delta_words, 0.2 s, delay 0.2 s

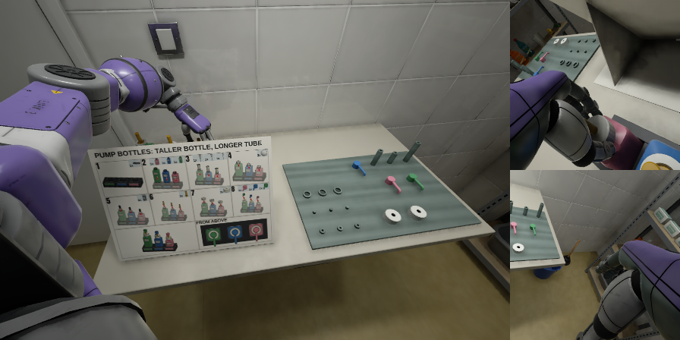R 542 148 -27, 0 100 0, 60 0 80, 96, tips 15 -12 123, 21 106 124, 4 106 125, -13 107 122. L -184 430 528, 1 100 0, -91 0 40, 33, tips 21 -23 124, 23 -71 125, 5 -70 125, -11 -43 56. Base. Head 37 46. Camera 557, 0 72 70, 100 0 0

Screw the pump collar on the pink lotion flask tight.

R right 0 L right 2 up 1 near 1 cw 1 open 1t500501500i500499500m500499500r500500500 B500500500
